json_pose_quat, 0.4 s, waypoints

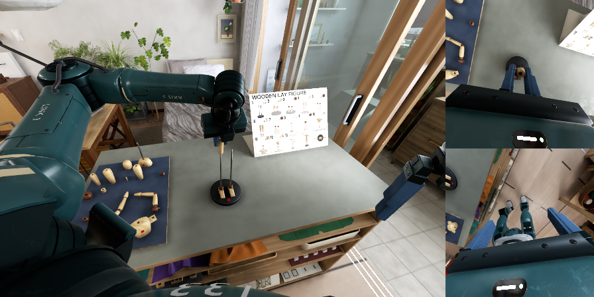R 326 -133 363, 0 0 -100, 0 -100 0, 110. L 467 272 258, 32 30 -90, 72 -69 2, 19. Base. Head 31 38. Camera 103 45 570, 67 41 -62, 52 -86 0
{"right": {"position": [0.326, -0.133, 0.363], "rotation": [0.001, -1.000, 0.000, 0.000], "gripper": 0.110}, "left": {"position": [0.467, 0.272, 0.258], "rotation": [0.078, -0.895, -0.385, -0.210], "gripper": 0.019}, "base": [0.000, 0.000, 0.000], "head": [0.545, 0.671]}

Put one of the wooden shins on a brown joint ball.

{"left": {"position": [0.467, 0.273, 0.159], "gripper": 0.014}}
